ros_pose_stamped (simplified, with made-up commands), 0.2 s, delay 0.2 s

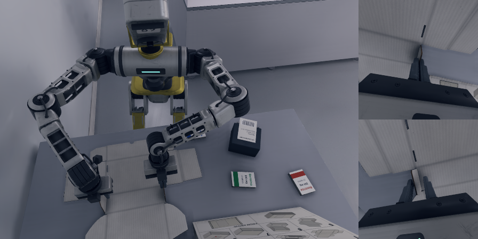R 553 -166 66, 1 1 -100, -18 98 0, 27. L 510 54 69, 30 6 -95, -18 98 0, 2. Base. Camera 787 101 887, -57 2 -82, 1 100 1
right_pose: {position: {x: 0.5526, y: -0.1660, z: 0.0664}, orientation: {x: -0.090, y: 0.996, z: 0.002, w: 0.006}}
right_gripper: {position: 0.0265}
left_pose: {position: {x: 0.5103, y: 0.0536, z: 0.0692}, orientation: {x: -0.089, y: 0.984, z: 0.016, w: 0.156}}
left_gripper: {position: 0.0019}
base: {forward: 0.0000, left: 0.0000, turn_left: 0.000}

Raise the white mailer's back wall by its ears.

right_pose: {position: {x: 0.5376, y: -0.1685, z: 0.0713}, orientation: {x: -0.090, y: 0.996, z: 0.000, w: 0.003}}
left_pose: {position: {x: 0.4921, y: 0.0508, z: 0.0710}, orientation: {x: -0.087, y: 0.953, z: 0.028, w: 0.290}}
left_gripper: {position: 0.0000}
